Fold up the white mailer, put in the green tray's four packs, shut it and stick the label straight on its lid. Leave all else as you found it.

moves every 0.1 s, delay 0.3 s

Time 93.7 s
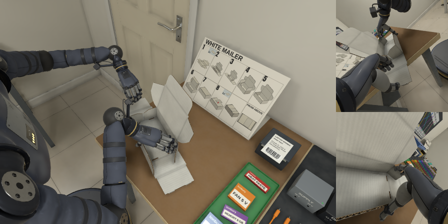C548 R490683366515599499598485490096t515471613i521617616m502627612r488617616l472614595e460671294 L456684434511598483448521583052t515490625i520414627m505433619r487428619l473422609e365639446

Lm500502489r501503477l501509467
Lm500500494l500501486
Lr500499495l501500495
Lr500500498l501500498
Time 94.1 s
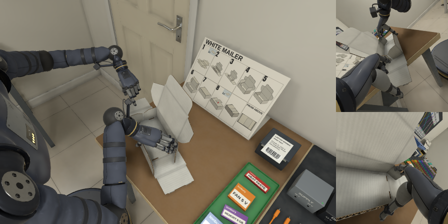C548 R490683366515599499598485490096t515471613i521617616m502627612r488617616l472614595e460671294 L456684434511598483448521583071t515512623i515395624m506456579r490460571l478462565e365639446

Lr500500499
Ll500499499
hold
hold
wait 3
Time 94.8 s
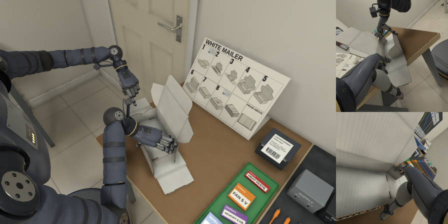C548 R490683366515599499598485490096t514471613i521617616m502627612r488617616l472614595e460671294 L456684434511598483448521583072t515512623i515395624m506456575r490460566l479461560e365639446

Rt500502501
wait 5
Rt501501501m502493504r500499501l500499501
Rr500498501l500498501
Rt501499500
Ri500501500
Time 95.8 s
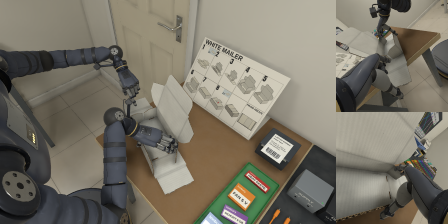C548 R490683366516599499598484490096t514473614i521617616m502627612r488617616l472614595e460671294 L456684434511598483448521583072t515512623i515395624m506456575r490460566l479461560e365639446

Rt501498499
hold
Rt501499499
Rm501493504
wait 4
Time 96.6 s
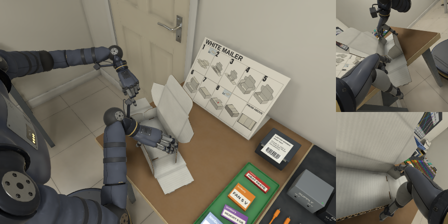C548 R490683365516599499598484490096t515471613i521618616m503628612r488615617l472612596e460671294 L456684434511598483448521583072t515512623i515395624m506456575r490460566l479461560e365639446

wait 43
L502505502498501500500t500495501i500505501
L503510504497502499500t500491502i500509502
L504515507495502497500t500488501i500510501
L505519509494502496500t500488499i500511500
L505522510494502496500t500490494i500512491
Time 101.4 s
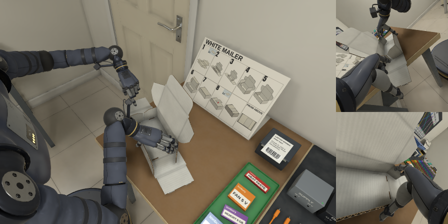C548 R490683365516599499598484490096t515471613i521618616m503628612r488615617l472612596e460671294 L456685434511598481449522583067t515509624i515398624m506456575r490460566l479461560e367640445

L506522509494502497500t500490489i500513485
L504523505495502497500t501489486i501509487e515507494
L503523501496501497500t500490497i500506499m500500499r500500499l500500499e511506494
L501516499t499499497i500501496m500500499
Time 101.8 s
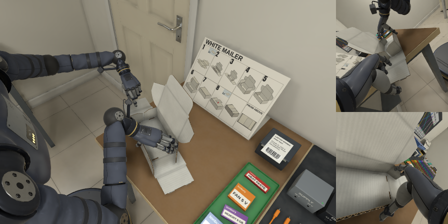C548 R490683366516599499598484490096t515471613i521618616m503628612r488615617l472612596e460671294 L458692437515595473452531582046t515495623i515412623m506456575r490460566l479461560e371643443

L501508497t500497497i500503499
L505507489500500501500t500489493i501511496m500500498r500499498l500500498
L510504481t501482493i502517497m500500497r500500497l501500497
L510500477501500502500t500503497i499496499m500500501r500500501l500500501
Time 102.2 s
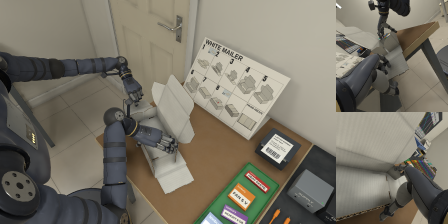C548 R490683365516599499598484490096t515471613i521618616m503627612r488615617l472612596e460671294 L459699438519592467455538581031t515484614i516421612m506456574r490460566l479461559e376646440

Rt501500500 L509494477t501506499i499488501l500500502
Rm502493504 L509482481502501501500t501505499i498483502l500500502
Ri500503498m501497501r500502499l500503498 L507471488503501502500t501501499i499491501
Ri500504497m500502499r500509494l500506495 L504464493t500500499i499500500
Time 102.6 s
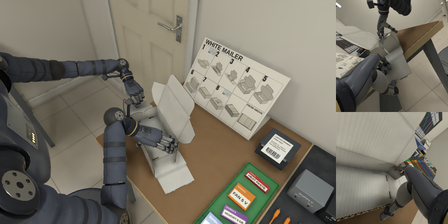C548 R490684366516599498598484490096t514471613i521618616m502628612r488615617l472612596e460671294 L462699432518593467454538580026t515485608i517431606m506457573r490460565l479461558e375647439

Ri500504497m500502499l499506495 L503465491i500503500
Rl499505495 L505468487499500499500e498491507
L508470483498500499500
Rl500501499 L510473480497500498500
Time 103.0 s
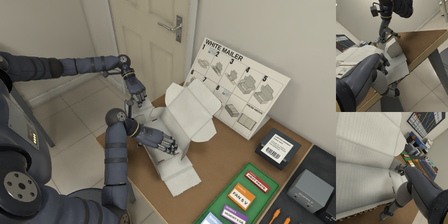C548 R490685365513599498599487490096t515471613i521621615m504623615r488618615l472615594e460671294 L464689427516594469454534582033t516485607i516418607m506456574r490460566l479461559e374645441

L511474478496500498500
L511478475497500498500
L513481472498500499500
L514486470
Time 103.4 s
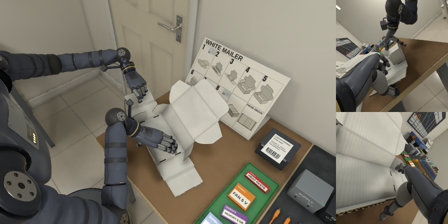C548 R490685365513599499599487490096t515470613i521623613m504623614r488624611l471620589e460671294 L468674419518593467455538581031t516485607i516421608m506456574r490460566l479461559e375642443

L512490474
L499495500
L485500529t500499500i500501500
Rt500499500 L477502545501501500500e482489509
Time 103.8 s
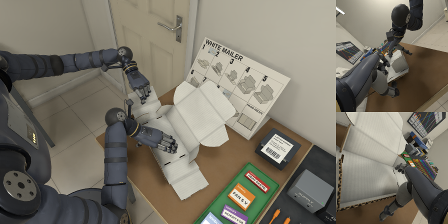C548 R490685366513599499599487491096t515471613i521623613m504623614r488624611l471619590e460671294 L473667407519592464456540580031t516485607i516421608m506456574r490460566l479461559e379643442

L476503546e484488509
L477503545t500497499i500503499m500500499e487489508
L478505543500501501500t501493498i501507498m500500497r500500497l500500498
Rt500501500 L478504544t500497499i500503500m500500501r499500500l500500501
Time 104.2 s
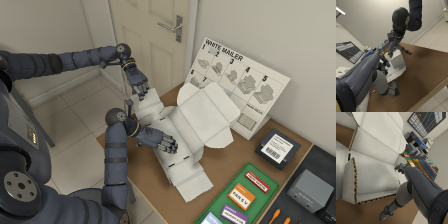C548 R490685366513599498599487490096t515470613i521623613m504623614r488624611l471619590e460671294 L467667419519592465456540581030t516484607i516422608m506456574r490460566l479461559e373639445

L479504544501501500500t500497500i500502500m500500501r499500500l501500500
L482504536t501492499i501507499m500500499r500499499l501500499
L487503526500501501500t500501500i500501500m500500501r500500501l501500500
L493501514t501496499i501506499m500500499r500500499l500500499
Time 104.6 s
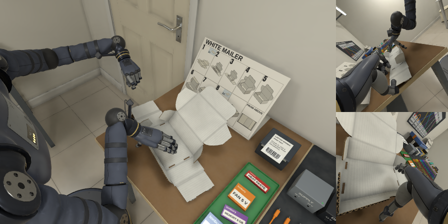C548 R490685366513599498599487490096t515470613i521623613m504623614r488624611l471619590e460671294 L458668438518592465457540581023t516479606i517427607m506456573r490460565l478461559e370636447

Lt500503501i499497501m500500501r500500502l500500501
Lm500500501r500500501l500500501
Lm500500501
Li500499501
